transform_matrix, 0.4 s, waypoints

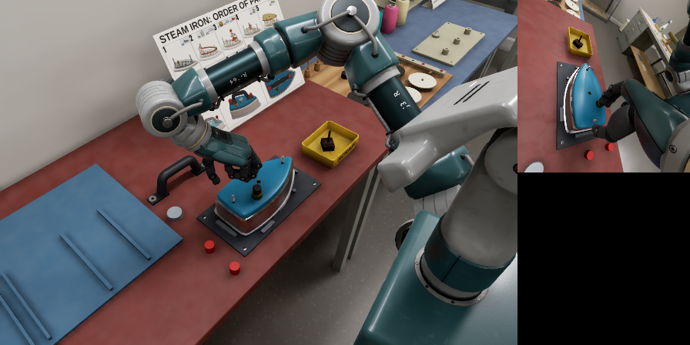R 452 -100 140, 0 1 -100, -67 -74 0, 44, tips 15 17 124, 24 76 125, 6 76 125, -10 40 66, -22 39 60. Base. Camera 113 308 707, 38 -57 -72, -83 -56 0
matrix: 0.742 -0.670 -0.001 0.452 -0.670 -0.742 0.006 -0.100 -0.005 -0.003 -1.000 0.140; gripper: 0.044; thumb: 0.015 0.017 0.124; index: 0.024 0.076 0.125; middle: 0.006 0.076 0.125; ring: -0.010 0.040 0.066; little: -0.022 0.039 0.060
base: 0.000 0.000 0.000

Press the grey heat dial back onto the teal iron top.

matrix: 0.955 -0.297 -0.001 0.480 -0.297 -0.955 0.006 -0.085 -0.003 -0.005 -1.000 0.136; thumb: 0.015 0.018 0.124; index: 0.023 0.076 0.125; ring: -0.010 0.040 0.065
